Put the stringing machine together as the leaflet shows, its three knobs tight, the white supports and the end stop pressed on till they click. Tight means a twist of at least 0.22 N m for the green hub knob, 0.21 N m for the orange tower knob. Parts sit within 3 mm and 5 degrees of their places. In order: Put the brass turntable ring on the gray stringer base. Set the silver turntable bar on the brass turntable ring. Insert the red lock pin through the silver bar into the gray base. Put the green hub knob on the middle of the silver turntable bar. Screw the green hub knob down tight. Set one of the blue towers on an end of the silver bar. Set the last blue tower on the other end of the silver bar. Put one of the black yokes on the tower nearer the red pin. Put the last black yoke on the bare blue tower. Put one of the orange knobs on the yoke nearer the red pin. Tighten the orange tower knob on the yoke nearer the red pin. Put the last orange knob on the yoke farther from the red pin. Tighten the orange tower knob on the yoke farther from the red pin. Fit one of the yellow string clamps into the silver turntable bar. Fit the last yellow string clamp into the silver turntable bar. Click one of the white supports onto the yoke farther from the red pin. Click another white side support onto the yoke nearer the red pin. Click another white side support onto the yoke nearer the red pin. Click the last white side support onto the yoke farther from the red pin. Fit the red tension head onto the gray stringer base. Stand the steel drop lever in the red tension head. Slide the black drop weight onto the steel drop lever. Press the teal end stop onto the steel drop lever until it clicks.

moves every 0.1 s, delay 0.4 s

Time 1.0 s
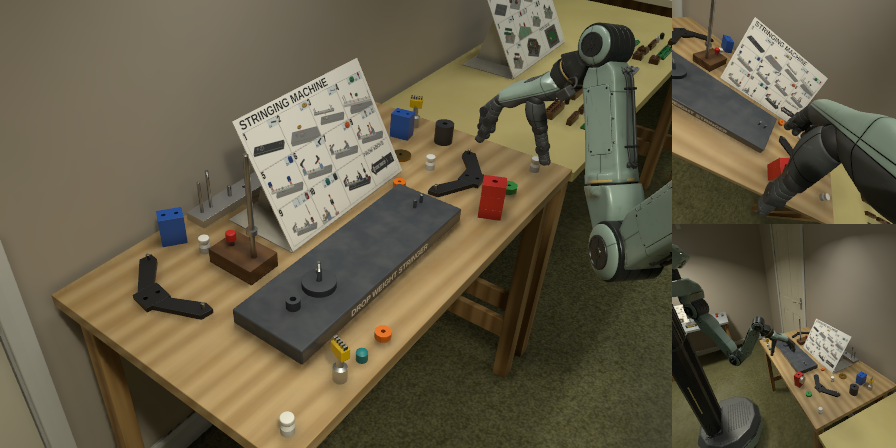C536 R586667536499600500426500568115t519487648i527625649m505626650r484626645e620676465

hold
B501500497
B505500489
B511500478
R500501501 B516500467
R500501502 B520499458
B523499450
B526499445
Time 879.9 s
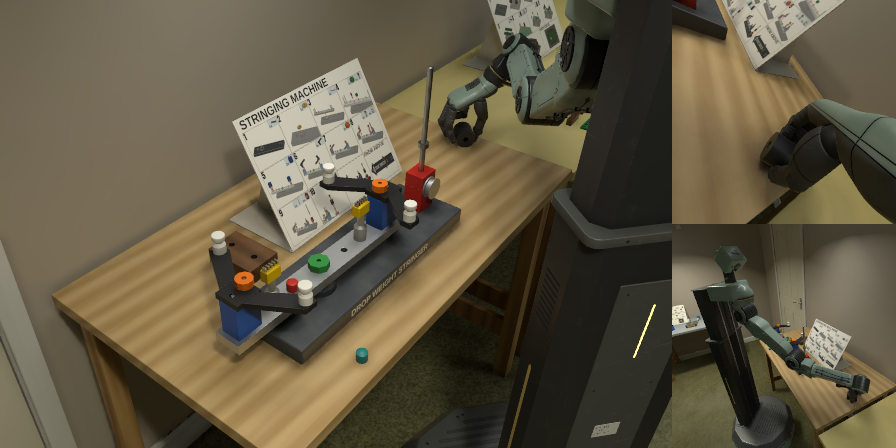C536 R586724650500600499400500498035t521526649i531581650m508581649r487549574e609660571

Rr500501498
hold
Rt504536489r499501498
hold
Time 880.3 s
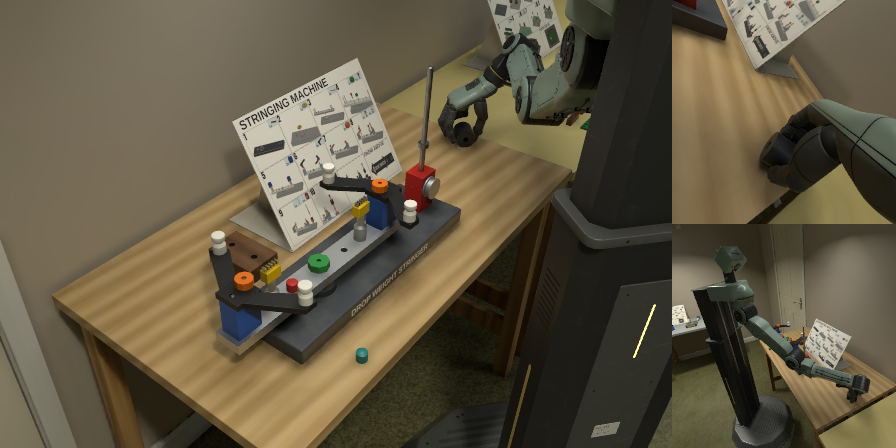C536 R586724650500600499400500498035t522526649i531580650m507581649r487549570e608660571

hold
hold
hold
hold
hold
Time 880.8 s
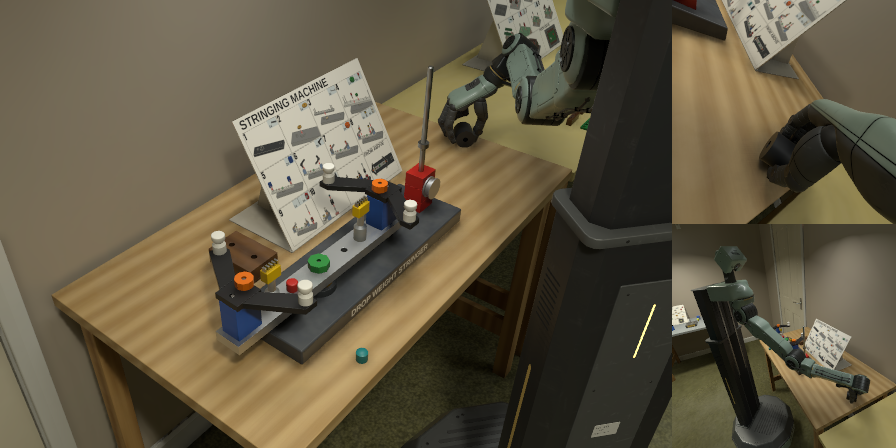C536 R586724650500600499400500498035t523526649i531580650m507580648r486551568e608660571

hold
R500497500
R500496500
R500495500i497479493m500481491r500501500
R500494499
R500492499
R501491500
R501491500
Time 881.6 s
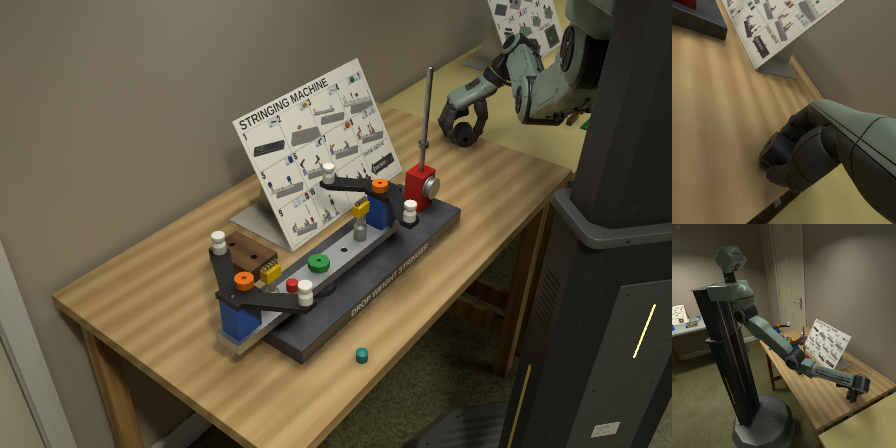C536 R586724650500600499400500498035t523526649i531580650m507580648r486551567e608660571

R500490500
R499491500
R499493500
hold
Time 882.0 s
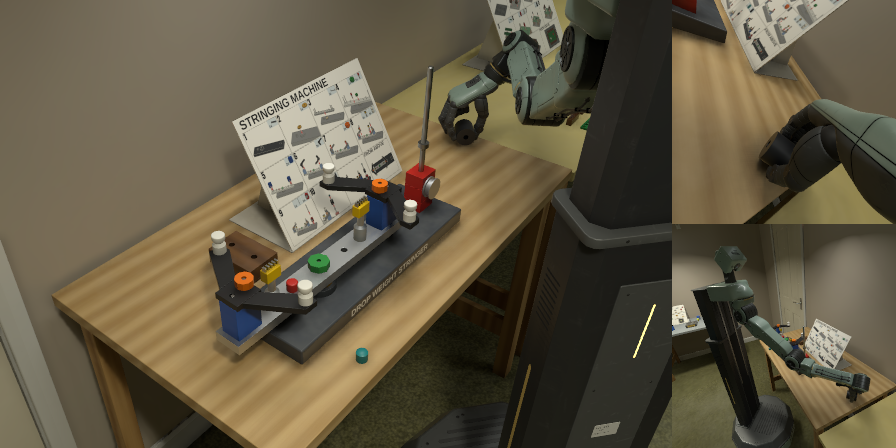C536 R586722650500600499400500498035t524526649i531580650m508580648r486552567e609661571

hold
hold
hold
R500496499
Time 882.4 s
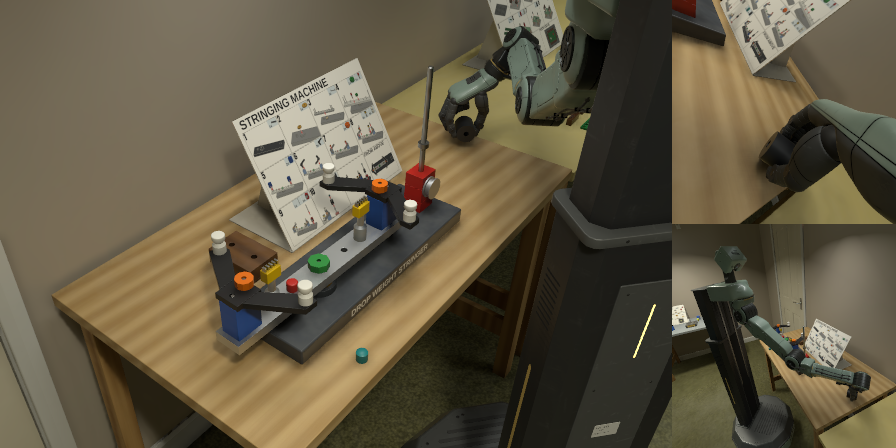C536 R586720650500600499400500498035t524526649i531580650m508580648r486552567e608661571

hold
hold
Rm499480490
hold
R500497500t503535490
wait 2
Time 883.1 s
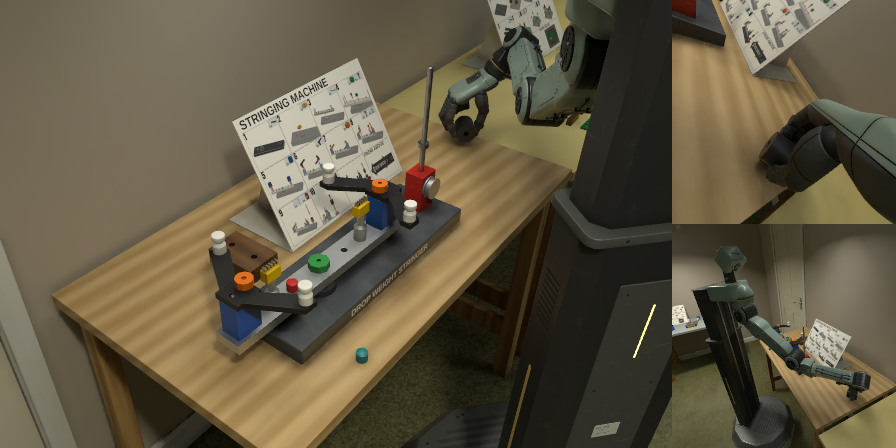C536 R586720650500600499400500498035t524526649i531580650m508580648r486552567e608661571

hold
B494500500
B482500500
Rt500536490 B470500500
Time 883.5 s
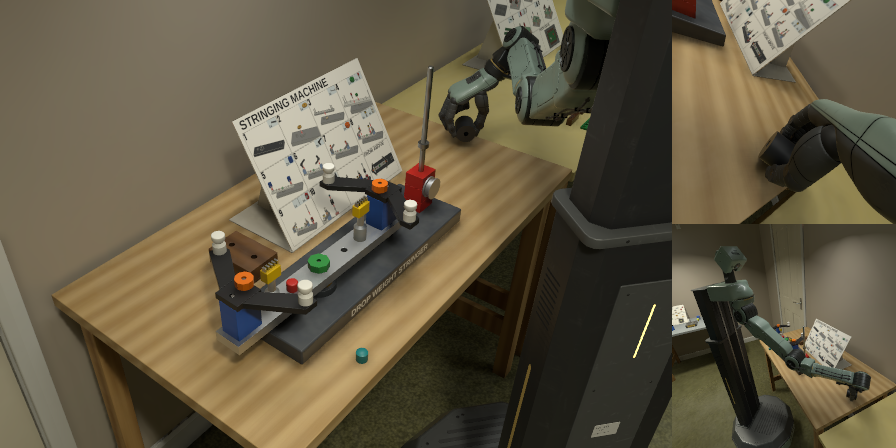C536 R586720650500600499400500498035t525525649i531580650m508579647r486552567e608661571

B460500500
B452500500
B447500500
B446500500
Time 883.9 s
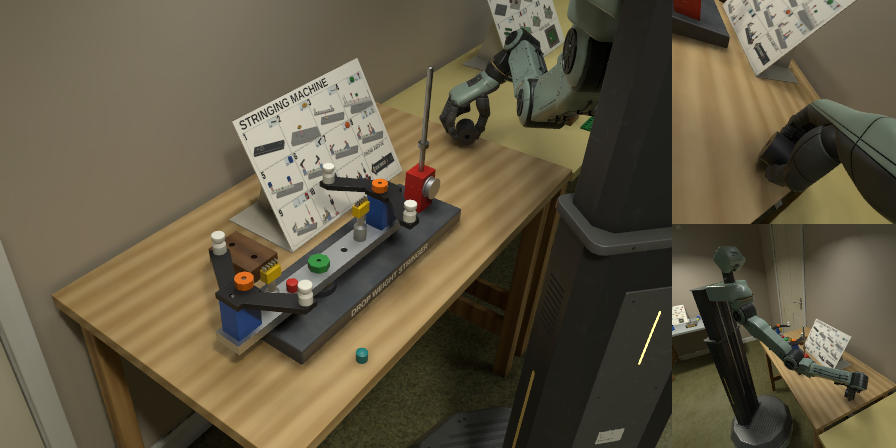C536 R586720646500600498400500498035t525525649i531580650m508579647r486552567e609660568

B448500500
B453500500
B460500500
B471500500
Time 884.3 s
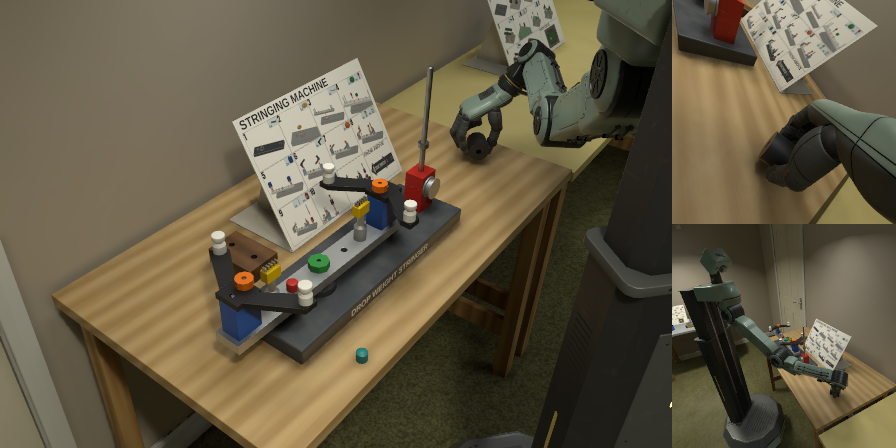C536 R591720621500600499400500498035t525525649i530580650m508579647r486552567e614661542

B483500500
hold
hold
hold
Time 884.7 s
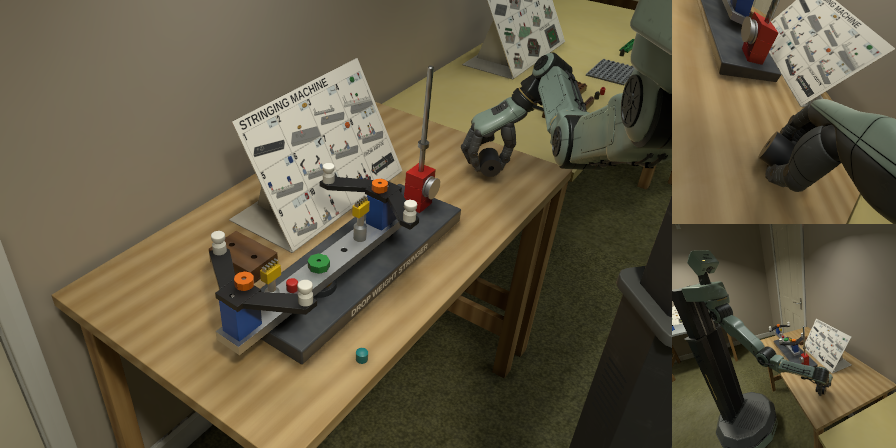C536 R594719605500600499400500498035t525525649i530580650m508579647r486552567e617661528

hold
hold
R500497499500501500500
R500498500500503500500
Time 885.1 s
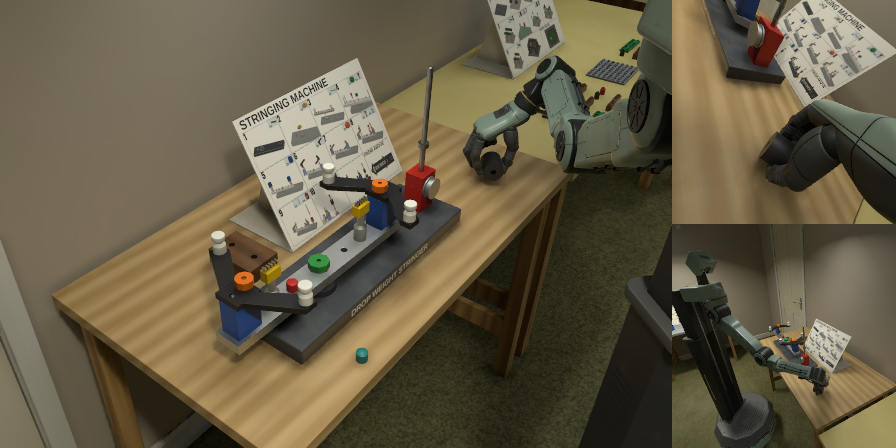C536 R595720603500600499400500498035t525525649i530580650m508579647r486552567e618661524

R500497500500506500500
R499496499500508500500
R499496499500511500500t500535490m499480490
R498498499500514500500
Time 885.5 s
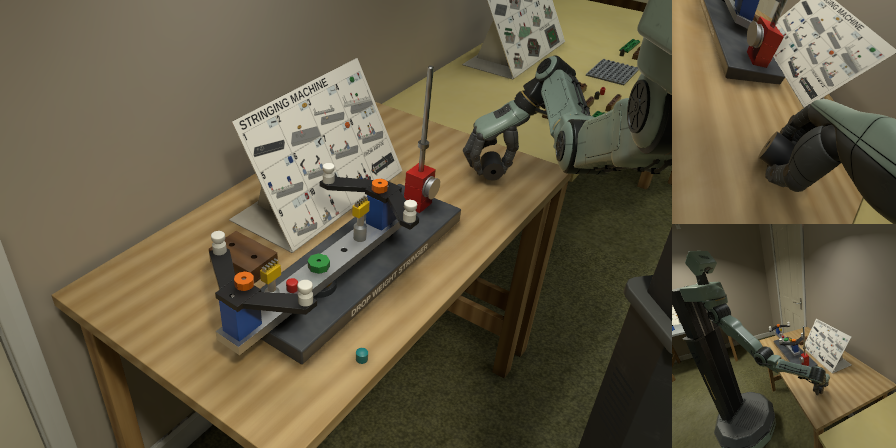C536 R595720603500600499400500499035t525525649i530580650m508579647r486552567e618661523

R499498500500515500500
R499497500500515500500
R499496500500515500500
R499497500500515500500
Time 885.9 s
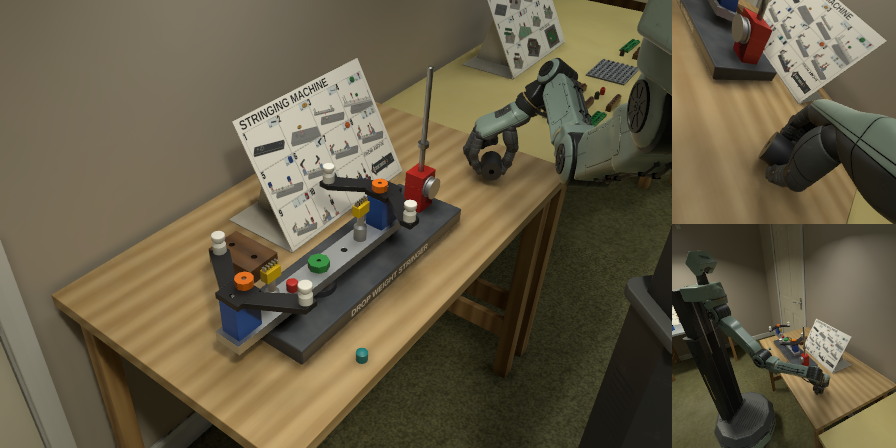C536 R594719603500600499401500514035t524525649i530580649m507579647r486552567e618666520

R499497500500515500500
R499497500500515500500
R499497499500515500500
R499497500501516499500
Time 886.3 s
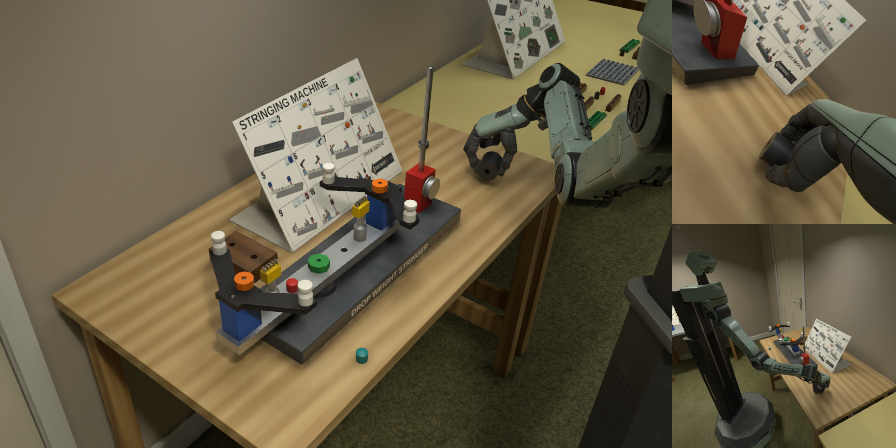C536 R594719603499600499407500536035t524525649i530580649m507579647r486552567e617673513

R499497500501516500500
R498497500500515500500
R498497500500515500500
R499497500500515500500
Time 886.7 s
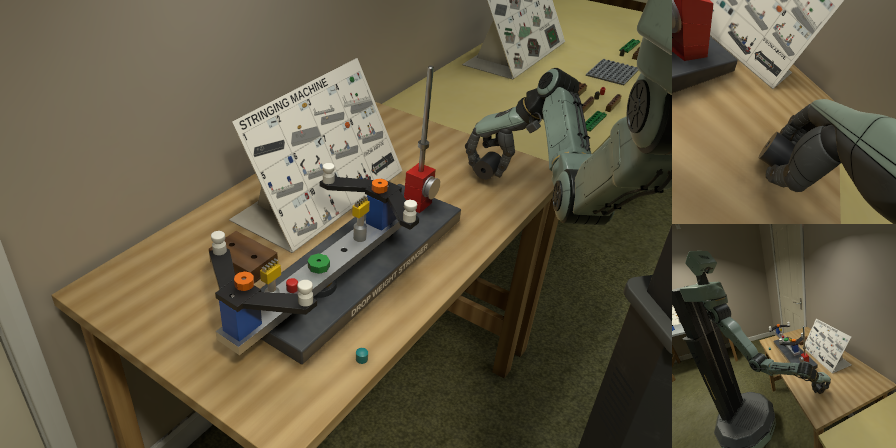C536 R593719603500600499420500560035t524525649i530580649m507579647r486552567e615680506

R500497500500515500500
R499497500500515500500
R498497499500515499500
R498497499500515499500
